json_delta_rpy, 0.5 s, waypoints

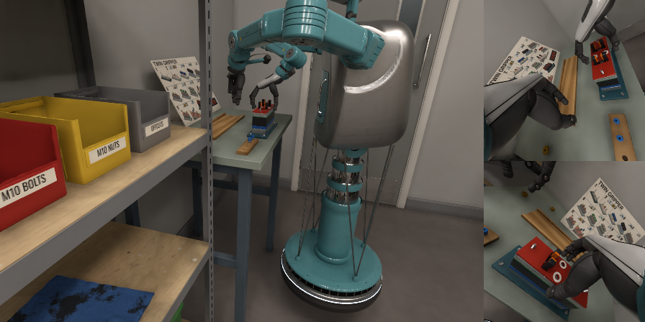R 363 -13 954, 1 2 -100, 99 -15 1, 72, tips 15 3 124, 24 90 125, 6 90 125. L 457 154 1005, -1 2 -100, -42 91 2, 15, tips 15 -26 125, 15 -68 126, 6 -43 74. Base. Camera 297 1230 1210, 11 -92 -37, -99 -13 3

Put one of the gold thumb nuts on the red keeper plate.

{"right": {"position": {"x": 0.0, "y": 0.2, "z": 45.5}, "grip": 0.71, "thumb": {"thumb_x": 0.0, "thumb_y": 3.0, "thumb_z": 0.0}, "index": {"index_x": 0.0, "index_y": -4.0, "index_z": 0.0}, "middle": {"middle_x": 1.0, "middle_y": -3.0, "middle_z": 0.0}}, "left": {"thumb": {"thumb_x": 0.1, "thumb_y": 0.1, "thumb_z": 0.0}, "index": {"index_x": -0.5, "index_y": -0.5, "index_z": -0.1}, "middle": {"middle_x": 0.0, "middle_y": -0.1, "middle_z": 0.2}}, "base": {"forward": -0.1, "left": 0.0, "turn_left": 0.0}}
